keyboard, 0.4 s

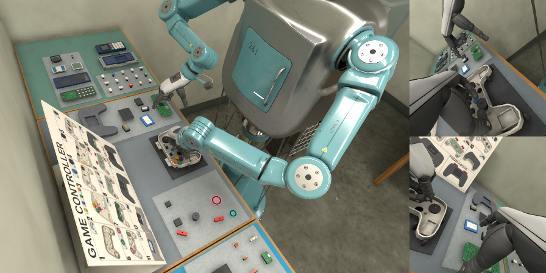R -22 687 717, 0 100 -1, -97 0 -23, 72, tips 15 -12 123, 15 105 124, 6 44 74. L 25 725 543, 5 100 -3, 61 -5 -79, 14, tips 18 -26 106, 18 -66 108, 6 -43 70. Base. Camera 756, 12 76 64, 99 -15 0

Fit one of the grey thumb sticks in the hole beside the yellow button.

L> r13 s1 thumb -1 0 0 middle 0 0 3
